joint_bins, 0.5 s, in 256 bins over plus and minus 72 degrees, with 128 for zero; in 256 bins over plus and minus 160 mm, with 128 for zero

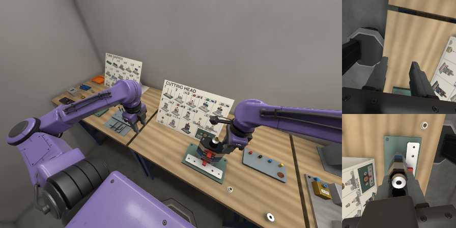R joints 150 7 38 109 -12 -63 142, 430 -54 203, 0 0 -100, -97 -24 0, 31. L joints 151 98 42 137 -37 -131 2, 335 335 200, 0 0 -100, 100 0 0, 42. Torso joints 785. Base. Camera 119 39 651, 59 33 -73, 49 -87 0

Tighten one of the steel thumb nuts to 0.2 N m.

108 147 149 128 103 109 50 83 128 128 128 128 128 128 128 114 128 128 128 128
